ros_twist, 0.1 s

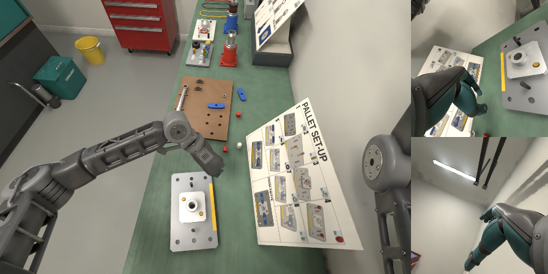R 604 -151 1692, 90 23 -37, 38 -1 92, 96, tips 15 -12 123, 21 106 124, 4 106 125, -13 107 122. L 441 3 1014, 25 -22 -94, 69 72 1, 13, tips 16 -25 123, 16 -62 124, 6 -43 73, -10 -40 65. Base. Head 6 60. Camera 226 7 1597, 49 5 -87, 11 -99 0

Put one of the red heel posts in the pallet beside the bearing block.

right_twist: {linear: {x: 0.000, y: 0.000, z: 0.000}, angular: {x: 0.00, y: 0.00, z: 0.00}}
right_gripper: {position: 0.096}
right_thumb: {thumb_x: 0.000, thumb_y: 0.000, thumb_z: 0.000}
right_index: {index_x: 0.000, index_y: 0.000, index_z: 0.000}
right_middle: {middle_x: 0.000, middle_y: 0.000, middle_z: 0.000}
right_ring: {ring_x: 0.000, ring_y: 0.000, ring_z: 0.000}
left_twist: {linear: {x: 0.076, y: -0.040, z: -0.008}, angular: {x: -0.20, y: -0.16, z: 0.63}}
left_gripper: {position: 0.013}
left_thumb: {thumb_x: -0.007, thumb_y: 0.103, thumb_z: 0.025}
left_index: {index_x: -0.017, index_y: -0.129, index_z: 0.033}
left_middle: {middle_x: 0.000, middle_y: 0.000, middle_z: 0.022}
left_ring: {ring_x: 0.003, ring_y: 0.000, ring_z: 0.024}
cmd_vel: {linear: {x: 0.000, y: 0.000}, angular: {z: 0.00}}
head: {pan: 0.00, tilt: 0.00}
